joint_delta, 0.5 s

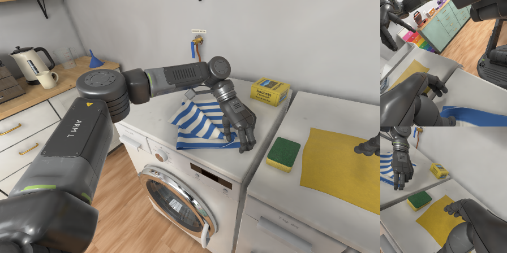R joints 113 47 -80 124 -104 71 -115, 459 -72 144, 2 20 -98, 94 34 9, 96, tips 15 -13 123, 21 106 124, 4 106 126, -13 107 121, -28 101 104. L joints 109 42 -107 70 143 -82 -92, 531 203 23, -3 -8 -100, 38 92 -8, 48, tips 15 -15 125, 24 -78 125, 6 -78 125, -10 -40 66, -21 -39 60. Torso joints 183. Head 36 32. Camera 149 54 425, 59 50 -63, 58 -81 -10

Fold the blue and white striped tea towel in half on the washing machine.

Rt500500500i500500500m500500500r500500500l500503499 L515484494532508530533499t500500500i500500500m500499500r500500500l501500500 E500500
